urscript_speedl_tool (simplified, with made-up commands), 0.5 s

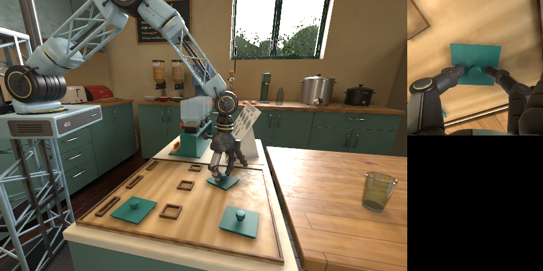R 81 348 652, 0 100 0, 66 0 75, 41, tips 0 -33 175, 30 125 156, 0 31 178, -30 121 160. Base. Camera 394, 0 28 96, 100 -1 0

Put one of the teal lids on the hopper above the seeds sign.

speedl(in_tool([0.000, 0.000, 0.000, 0.00, 0.00, 0.00]), a=5)
rq_move(210)
set_thumb([0.000, 0.016, 0.000])
set_index([0.000, 0.000, 0.000])
set_middle([0.000, -0.019, 0.001])
set_ring([0.000, 0.000, 0.000])
set_base([0.000, 0.000, 0.000])
